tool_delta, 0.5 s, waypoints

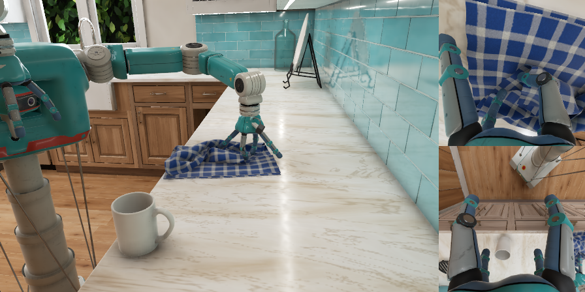R -402 168 601, 0 100 0, 81 0 58, 126, tips 0 -73 123, 72 0 123, 0 72 123, -72 0 123. L 79 378 908, 0 100 0, -51 0 -86, 30, tips 0 22 123, 96 0 108, 0 -21 123, -96 0 109. Camera 401, -1 36 93, 100 3 0

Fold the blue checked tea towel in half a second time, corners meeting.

R500500500500500500500 L500500511500500500499t500498501i500500500m500502501r501500500
